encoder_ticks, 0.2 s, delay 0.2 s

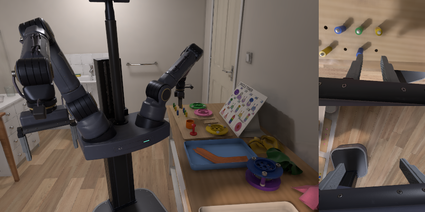R joints 3 9 -8 95 -19 73 -5, 409 -344 1099, 0 0 -100, 0 -100 0, 110. L joints 105 38 -38 92 48 52 -100, -227 550 862, 1 -1 -100, 89 -45 1, 35. Torso joints 548. Base. Camera 1014 -330 1410, -82 46 -34, 50 87 -3
2079,2149,1961,3131,1829,2883,1989,110,3247,2479,1620,3092,2596,2636,912,35,548,0,0,2048

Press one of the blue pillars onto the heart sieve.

2079,2149,1961,3131,1828,2882,1990,110,3304,2547,1639,3020,2624,2648,913,35,548,0,0,2048
